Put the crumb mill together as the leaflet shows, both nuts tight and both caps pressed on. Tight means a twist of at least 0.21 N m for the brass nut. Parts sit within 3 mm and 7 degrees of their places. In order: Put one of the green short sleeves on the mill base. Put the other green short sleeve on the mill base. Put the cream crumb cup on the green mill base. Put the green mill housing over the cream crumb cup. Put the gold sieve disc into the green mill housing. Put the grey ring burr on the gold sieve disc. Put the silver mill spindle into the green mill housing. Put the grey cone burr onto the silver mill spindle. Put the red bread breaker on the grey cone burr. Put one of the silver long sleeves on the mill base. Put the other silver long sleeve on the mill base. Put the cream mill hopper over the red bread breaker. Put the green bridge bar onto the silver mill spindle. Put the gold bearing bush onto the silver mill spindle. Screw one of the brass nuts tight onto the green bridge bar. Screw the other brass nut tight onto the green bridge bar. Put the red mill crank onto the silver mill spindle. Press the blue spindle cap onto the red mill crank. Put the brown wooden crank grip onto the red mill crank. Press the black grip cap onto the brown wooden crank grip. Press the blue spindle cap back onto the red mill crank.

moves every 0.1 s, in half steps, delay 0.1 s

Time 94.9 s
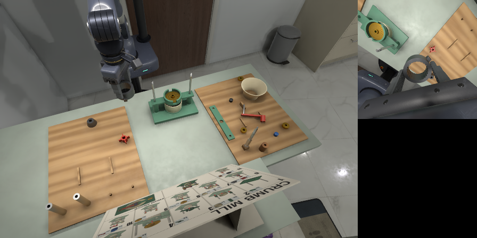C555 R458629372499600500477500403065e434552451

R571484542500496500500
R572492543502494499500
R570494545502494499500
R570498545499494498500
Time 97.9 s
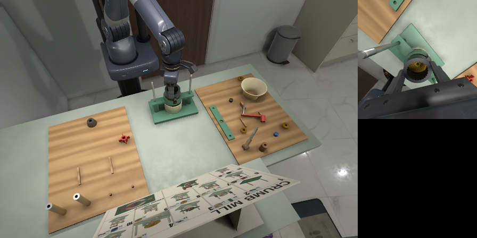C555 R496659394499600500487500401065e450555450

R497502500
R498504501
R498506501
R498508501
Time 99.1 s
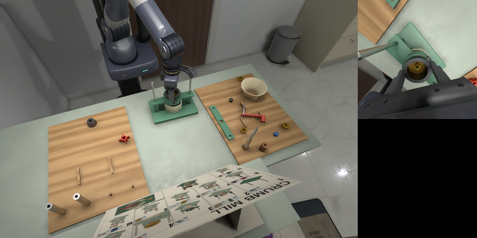C555 R496664394499600500487500401065e452557448

hold
hold
hold
R497496500
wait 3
R497498500500498500517
hold
hold
R498500501
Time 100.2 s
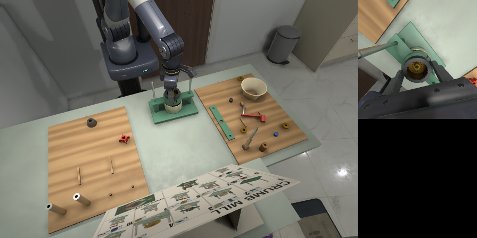C555 R495663393499600500488500401078e452557448

hold
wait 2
R497496503
R497488503
R498472501
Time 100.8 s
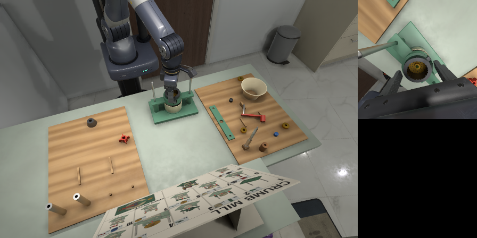C555 R495663394499600500488500401082e452556448

R500456500499500498496
R500440500
R498428501500500500491
R497420500
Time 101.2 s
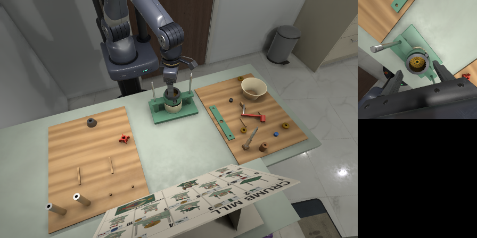C555 R496652394500600499488499401074e449554451

R497420497500502500496
R506430495499504496500
R519446491496506493496
R534468484494510490500
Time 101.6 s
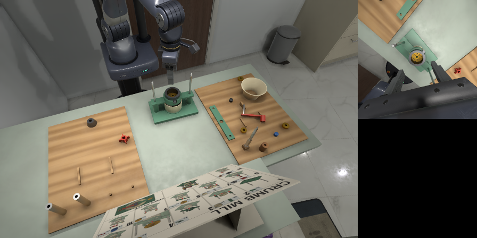C555 R497636393502600498486499401065e445552456

R544486478491514487497
R550496475488516484500
R552496474488518484496
R552496474488518484500
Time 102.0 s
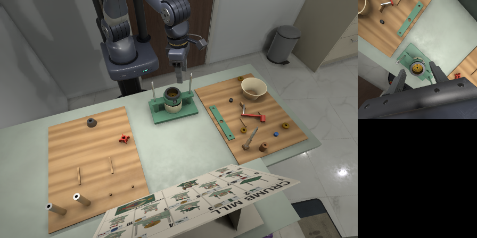C555 R509633387513599489473493404058e448553455

R550496475487518482497
R548496477489518481500
R548494477490518482497
R552494474488518484500
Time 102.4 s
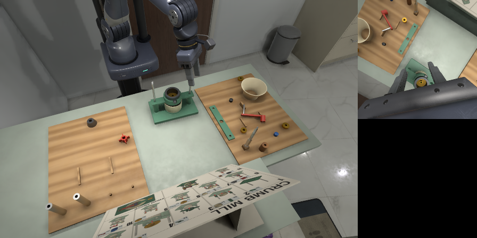C555 R519632382522596480460490409052e450554454

R552498471487518482497
R551506467490516482500
R554514461491514481497
R557526456491512481500
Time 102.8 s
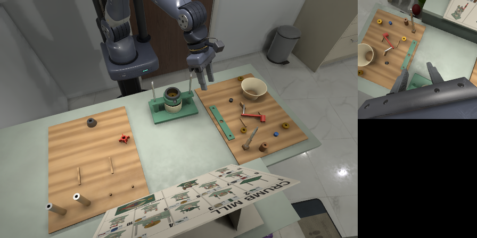C555 R531633375531590469447489416046e454556451

R559532452490512479497
R560534450490512479500
R560534450491510481500
R559536449491510481500
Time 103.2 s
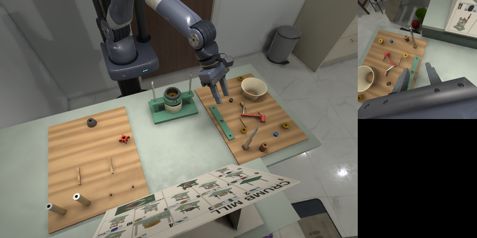C555 R544641364540583460438492422043e462563444

R559538446491512481495
R561538445490512482500
R559538449490512482500
R553536457493510482500
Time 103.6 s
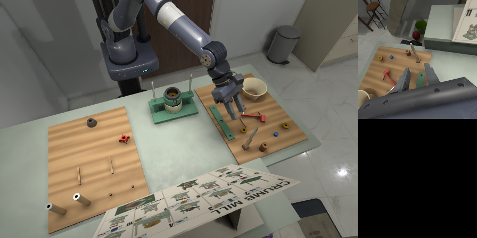C555 R558649352546574452431496428038e472574436

R544532465493506485497
R530530474495504491500
R518526481
R514522483
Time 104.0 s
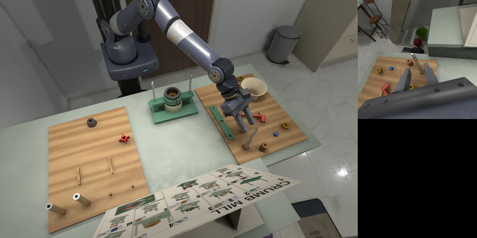C555 R567657345550568447427500431035e479585430

R513524481
R511522482
R511520485500500500503
R512520487
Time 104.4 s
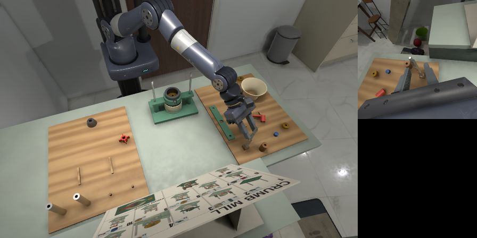C555 R571662341550568447427500431035e483592427

R511520488499500498495
R508512491499500498500
hold
R500500500
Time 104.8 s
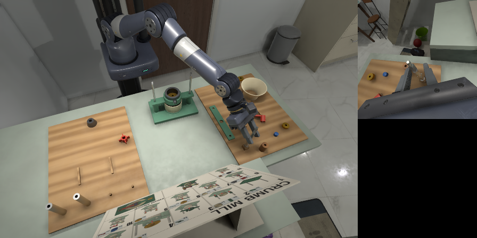C555 R573666338550568447427500431032e485598425

hold
hold
hold
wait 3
R497496503500500500492
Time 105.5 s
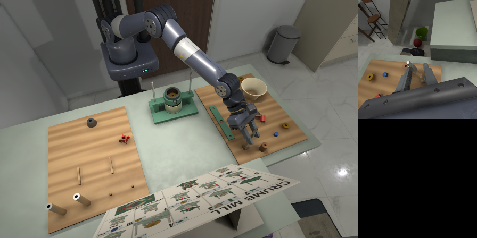C555 R573666338550568447427500431032e485599424

hold
R498498501500500500492
hold
R497498500500500500492
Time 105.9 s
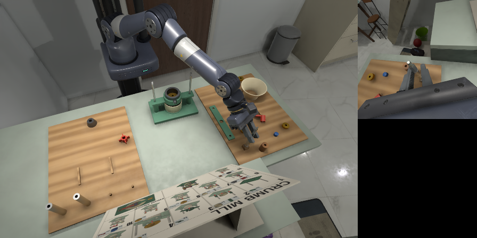C555 R573666339550568447427500431019e485599425

hold
R496498501500500500496
R498498501
hold
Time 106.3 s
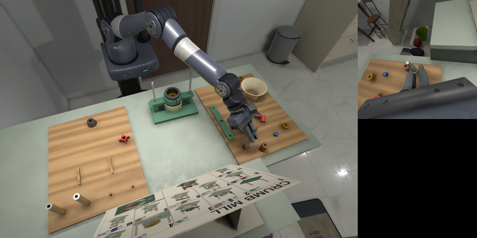C555 R573666338550568447427500431010e485599425

hold
R497498503499500498496
hold
hold
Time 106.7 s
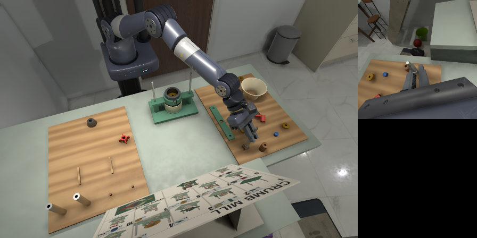C555 R573666339550568446427500431009e485599425

R498496501
R498490501
R497478503
R497466503
R497460503
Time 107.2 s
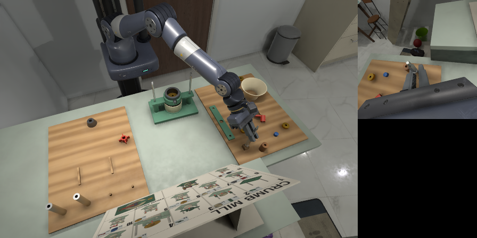C555 R573665339550568446427500431009e485598425

R491454505
R473446515
R454440524
R439434534
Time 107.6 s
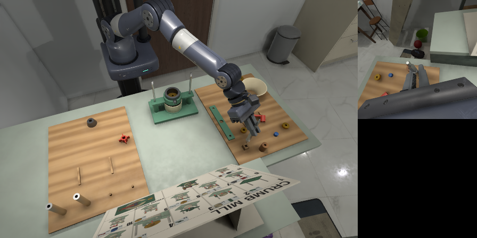C555 R571655340550568446427500431009e482591427

R430434542501500502500
R430434542
R432434540
R431434539
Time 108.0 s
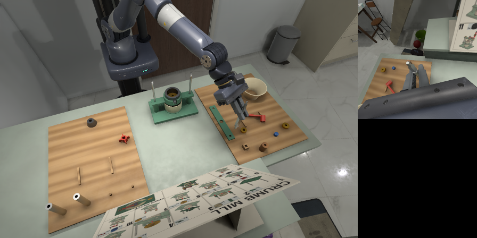C555 R557641348550568447427500431009e471573436

R429434540
R429436540
R430444542500502500500
R430462545
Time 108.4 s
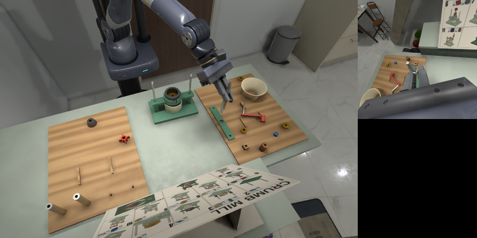C555 R543627357550568447427500431009e458559446

R427478547501504502500
R427492550
R428500552500504500500
R428504552500504500500
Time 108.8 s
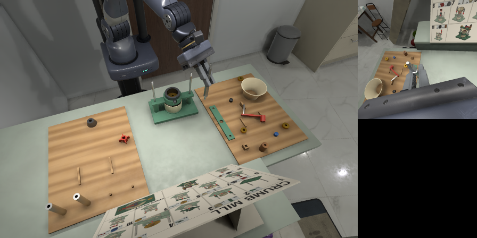C555 R527622367549568446426500433009e445551458

R424504553500504500500
R423504551500506500500
R427508550
R436516545501504502500
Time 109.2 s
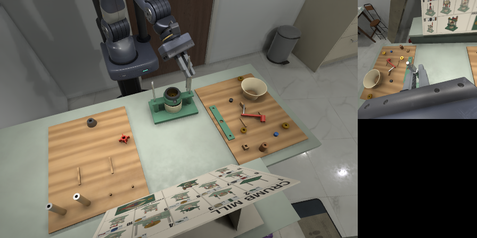C555 R511623379547568444423500436009e434547470

R446524541
R462536536
R477546528
R489544518
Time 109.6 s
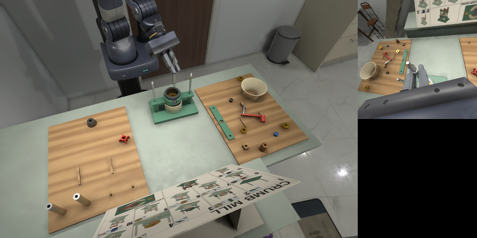C555 R499628388546568443422500437009e427546479

R494540511
R495534507
R497530503
R499528498
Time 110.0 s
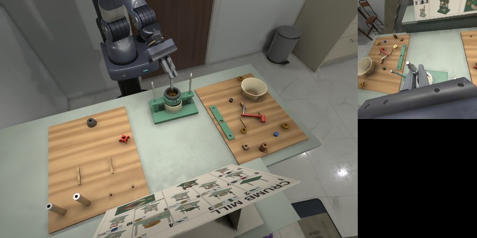C555 R498638391546568443422499437009e429546476

R499524498
R497516500
R498506501
hold
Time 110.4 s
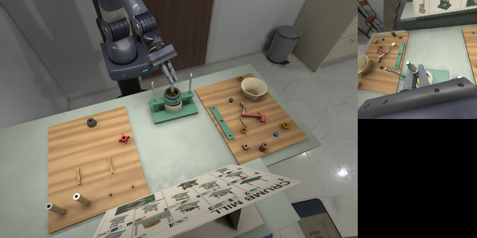C555 R498643391546568443422500437009e431546473

hold
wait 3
R499500498
R499502498
R499502498
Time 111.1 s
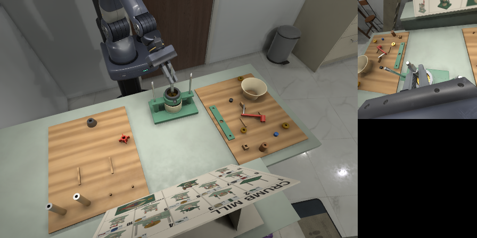C555 R498643391546568443422499437009e431546473

R500504500
R500504500
R498506501
R498506501
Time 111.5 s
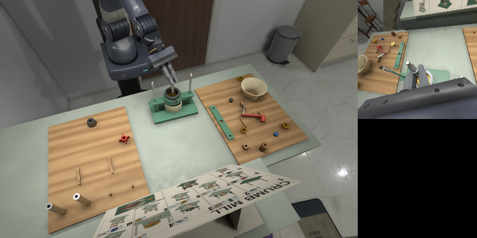C555 R498645391546568443422499437009e432547472

R498508501
R497508500
R499506498
R499506498
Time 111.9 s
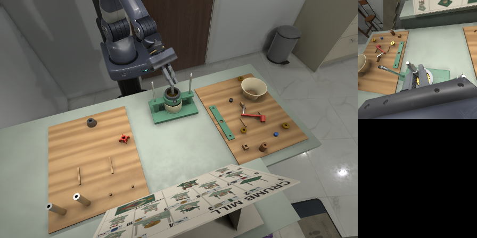C555 R498646391546568443422500437009e433547471

R498508501
R497508503
R498506501
R497506500
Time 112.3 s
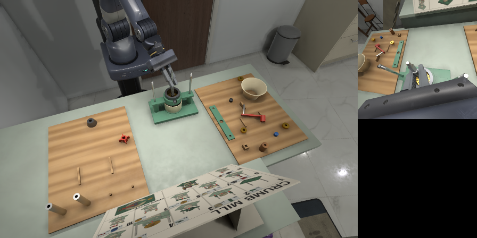C555 R498648391546568443422500437009e434547470

R497504500
R497502500
hold
R498500501
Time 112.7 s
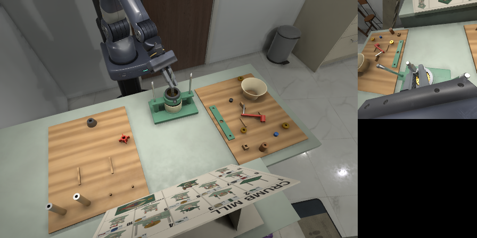C555 R498649391546568443422500437009e435547469

hold
hold
R497500500500500500521
hold
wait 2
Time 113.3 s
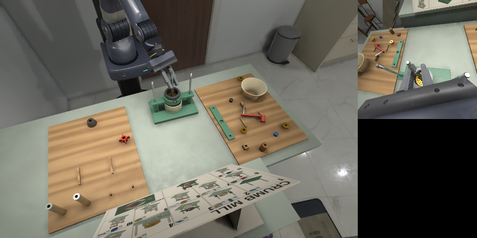C555 R498649391546568443422500437025e435547469

hold
R500498500
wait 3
R497496503
R494492505
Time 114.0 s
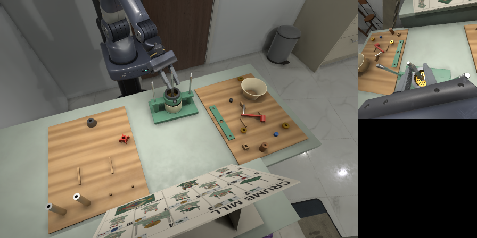C555 R498649391546568443422500437030e435547469

R486482515
R478472524
R474466528
R471464528502502499505
